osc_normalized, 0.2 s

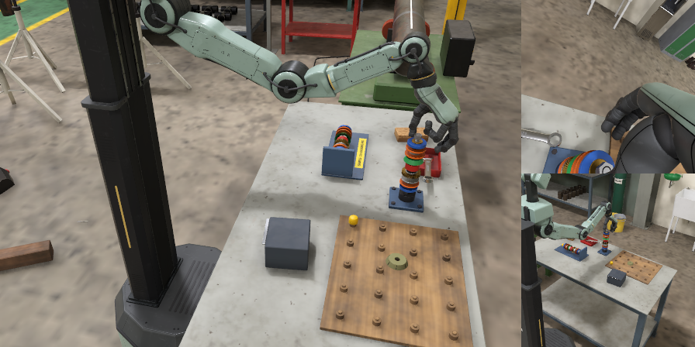R 836 -47 214, -21 8 -98, 90 -37 -22, 62, tips 19 15 149, 31 95 150, 8 96 150, -13 48 80. Base. Camera 674 -1280 894, -21 80 -56, 97 24 -2

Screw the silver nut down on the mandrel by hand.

[0.074, 0.001, 0.001, 0.005, 0.002, -0.001, -0.04, 0.000, 0.000, 0.000, 0.000, 0.000, 0.000, 0.000, 0.000, 0.000, 0.000, 0.000, 0.000, 0.000, 0.000, 0.000]
